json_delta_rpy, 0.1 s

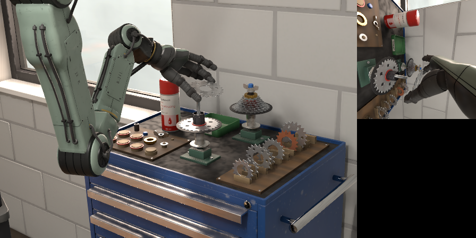R 543 238 205, 55 -52 -66, 70 72 2, 111, tips 26 20 153, 34 169 120, 6 132 150, -20 159 130. Base. Camera -190 -1109 656, 42 85 -33, 89 -46 -5

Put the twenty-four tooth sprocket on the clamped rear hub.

{"arm": {"position": {"x": -3.5, "y": 2.0, "z": -4.6}, "rotation": {"roll": -2.5, "pitch": -0.2, "yaw": 2.1}, "grip": 0.84}}
